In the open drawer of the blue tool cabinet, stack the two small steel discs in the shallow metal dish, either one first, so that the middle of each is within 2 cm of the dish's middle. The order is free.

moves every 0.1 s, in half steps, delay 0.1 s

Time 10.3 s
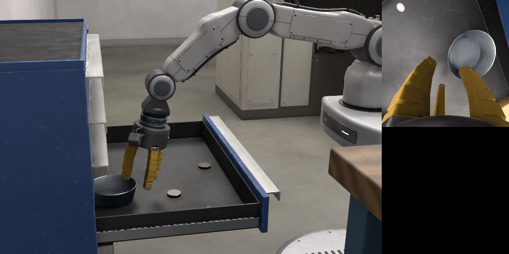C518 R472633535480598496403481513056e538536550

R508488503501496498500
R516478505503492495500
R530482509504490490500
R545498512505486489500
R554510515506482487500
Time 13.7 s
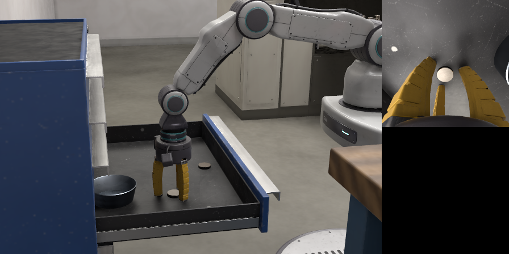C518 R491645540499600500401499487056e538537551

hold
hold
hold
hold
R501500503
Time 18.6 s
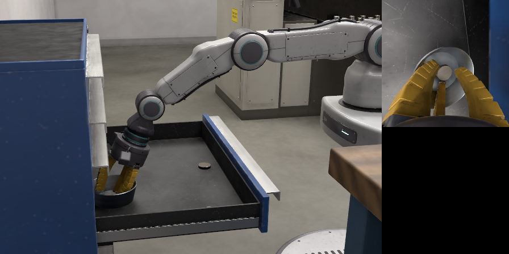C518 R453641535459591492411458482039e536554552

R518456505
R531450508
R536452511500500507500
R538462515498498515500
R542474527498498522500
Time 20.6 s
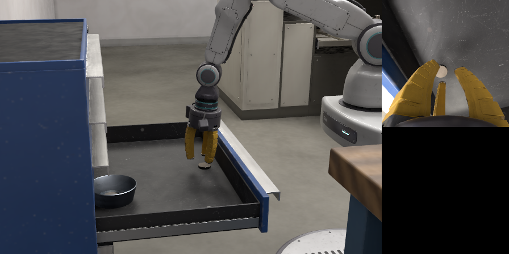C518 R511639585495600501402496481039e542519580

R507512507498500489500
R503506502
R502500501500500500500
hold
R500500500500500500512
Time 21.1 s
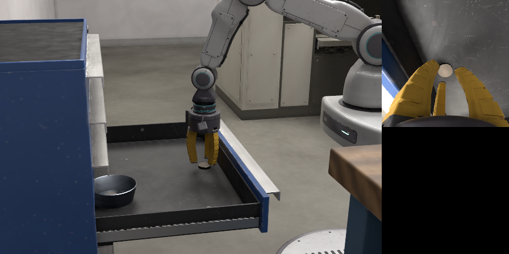C518 R512641586500600500402500481039e542521581

R500504500
R500508500
R500510500
R501512498
R501512498
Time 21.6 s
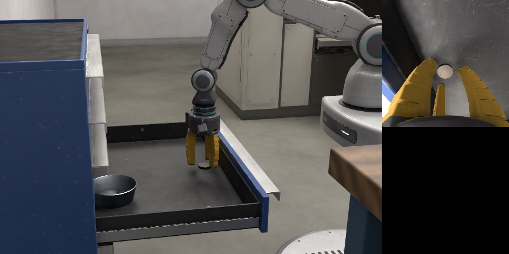C518 R512643586500600500402500481052e541523581

R500510500
R499510502
R500512500
R500512500
R500500500
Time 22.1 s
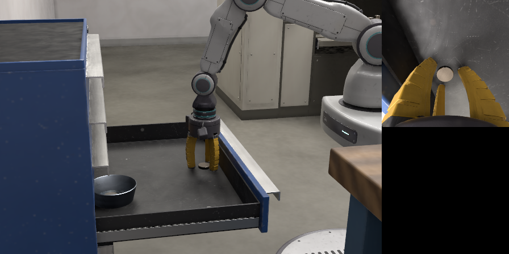C518 R512645586500600500402500481053e540524581

hold
hold
hold
hold
hold
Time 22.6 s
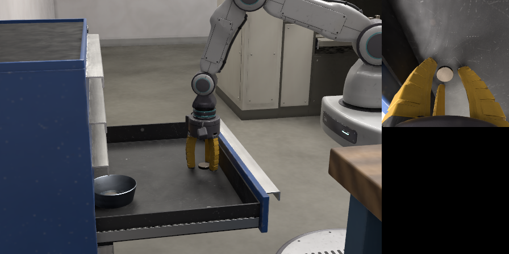C518 R512645586500600500402500481052e540524581

R502500501500500500472
hold
R500500500
hold
hold
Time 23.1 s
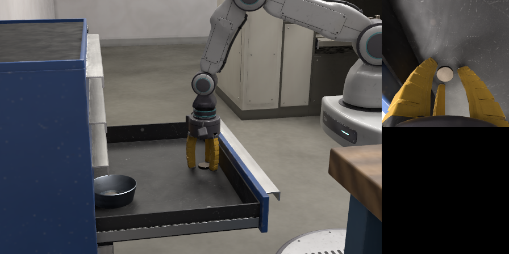C518 R512645586500600500402500481045e540524581

hold
hold
hold
hold
hold
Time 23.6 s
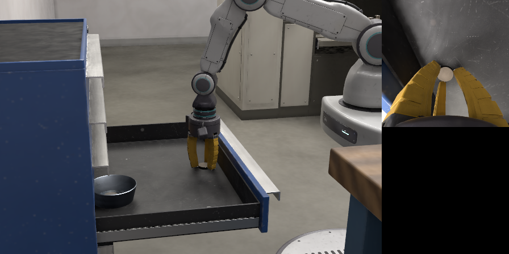C518 R512645586500600500402500481033e540524581

R497490498501502506500
R492478497502502511500
R485466490503500518500
R477460481504498524500
R465456469502498530500
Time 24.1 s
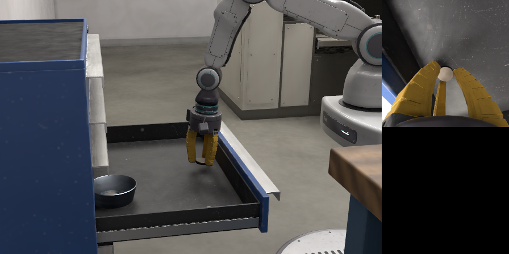C518 R508638583487599502403488481033e543517579

R457458459501498532500
R447464450499498535500
R441470444498498537500
R440476438496496536500
R436480436494496536500
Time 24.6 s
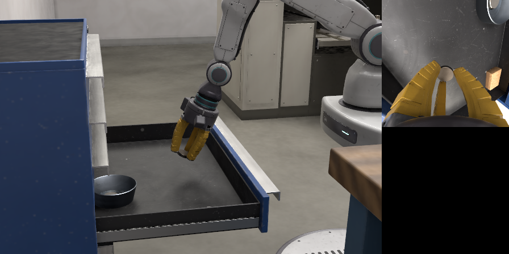C518 R494629570456590501412457479033e545512569

R435486435492498535500
R434488432490498534500
R429492429490498531500
R427498428488496526500
R424502429490498508500
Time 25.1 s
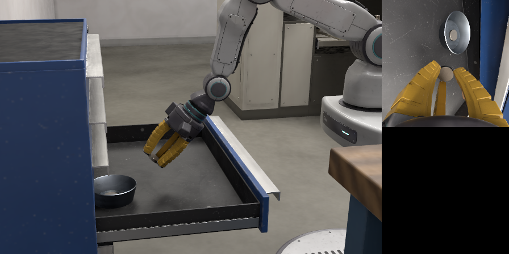C518 R475626551432573492429432483033e541520559

R425506431492498490500
R437510442497498479500
R452512456499498476500
R469508471501500479500
R483506482501500487500
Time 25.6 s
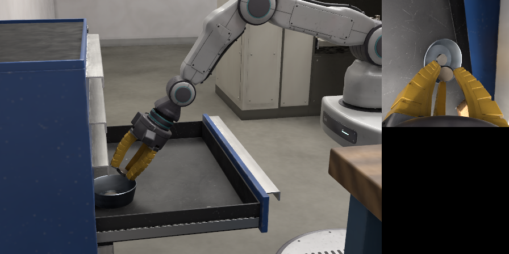C518 R459629537445583489419444484033e539531553

R493502493500500493500
hold
hold
hold
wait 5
R494508501
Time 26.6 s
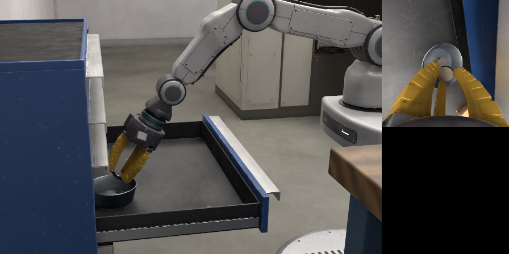C518 R458629536447584490417446484033e538533552

R487518499501500498500
R482528498
R481532497501500498500
R484530499
R488524500500500500500
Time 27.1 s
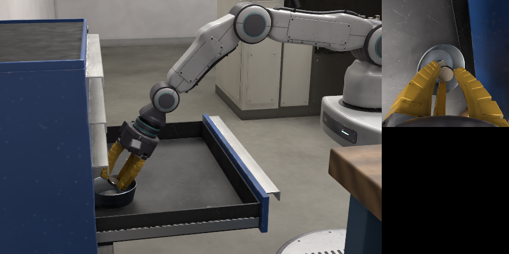C518 R454636536449585490416448483033e536543552

R494516498
R496508500500500500500
hold
R500500500
hold
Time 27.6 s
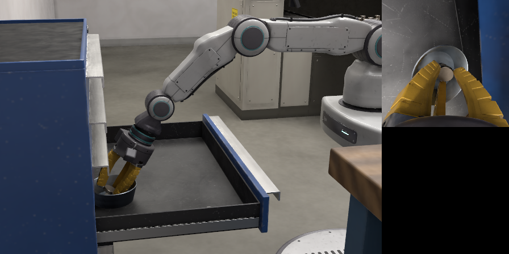C518 R453639535449585490416448483033e536547552

hold
hold
hold
R502500501500500500515
R502500501500500500508
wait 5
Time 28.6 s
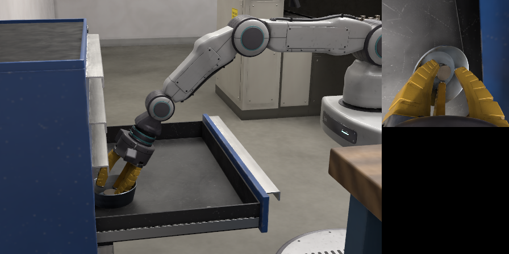C518 R453640535449586490416448483040e536547552

hold
R503490502
R508480503
R514468504
R521464504
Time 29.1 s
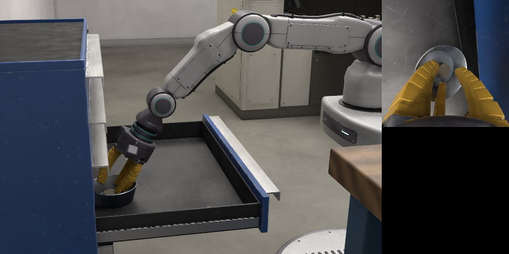C518 R454636536449585490416448483040e536542552

R523464505501500498500
R521468504
R512482503
R504494500
R502500501
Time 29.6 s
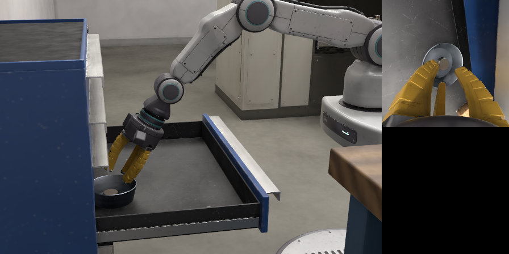C518 R459629536450586490416449483040e538533552

R502498501500500500500
hold
R502498501500500500540
R512492503499500502540
R523480505498500506540
R531466508498500511540
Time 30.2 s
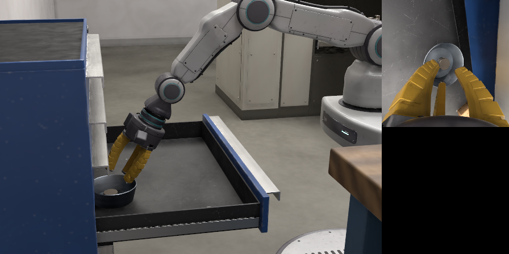C518 R460628537449585490416448483040e539529552

R535454508498500515540
R537448509496500521540
R538448507496500526540
R535450508495500523534
R531454508495500518500
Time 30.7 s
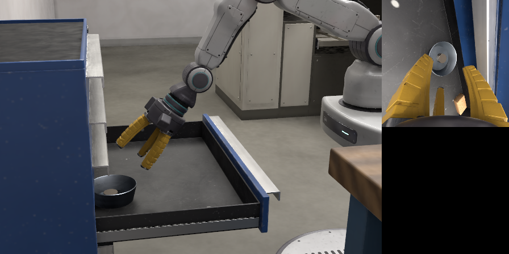C518 R470615538434574487428433485079e546513554

R523464505498500515500
R517474503499500509500
R508486503
hold
R499502502500500500500
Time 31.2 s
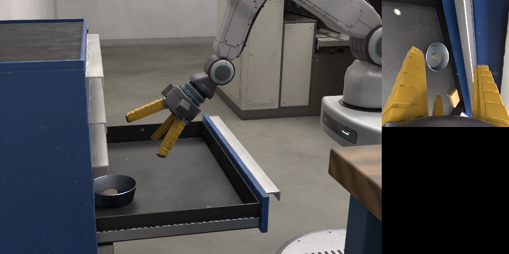C518 R475608539427567485434426486100e549508554

hold
hold
hold
hold
R500500500
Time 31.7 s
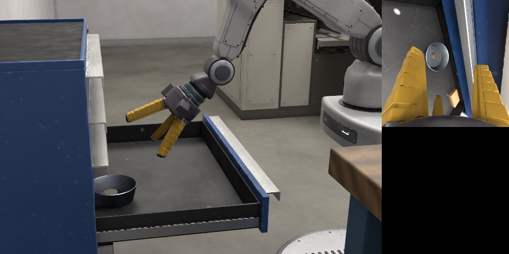C518 R475608539427567486434426486100e549508554

hold
hold
hold
hold
hold
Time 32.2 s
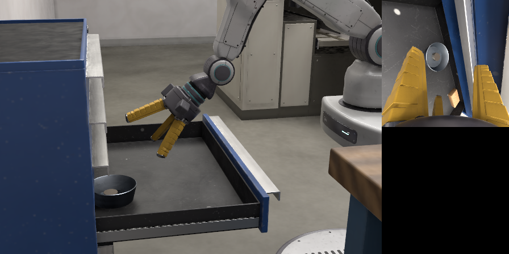C518 R475608539427567485434426486100e549508554

done
